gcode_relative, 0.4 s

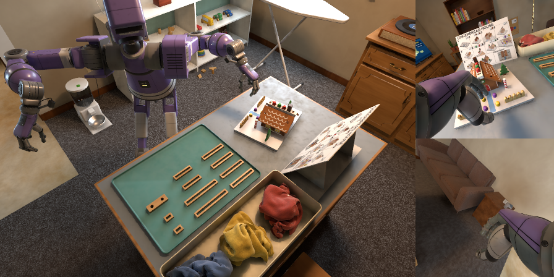R 458 -367 1002, 0 0 -100, 90 -43 0, 34, tips 15 22 125, 24 71 126, 6 71 125, -10 40 66. L 94 528 962, 23 -9 -97, -51 -86 -4, 40, tips 15 -19 124, 24 -74 125, 7 -74 126, -10 -40 66. Base. Camera 1143 317 1816, -65 1 -76, 1 100 -1

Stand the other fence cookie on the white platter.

T1 G91 G1 X0.0 Y0.0 Z0.0 A0.0 B0.0 C0.0 S33.7
T2 G91 G1 X-63.4 Y-7.6 Z26.9 A0.0 B0.0 C0.0 S53.5
T2 M100 (thumb) -0.1 4.6 0.0
T2 M100 (index) 0.0 -5.2 0.0
T2 M100 (middle) 0.0 -4.7 0.1
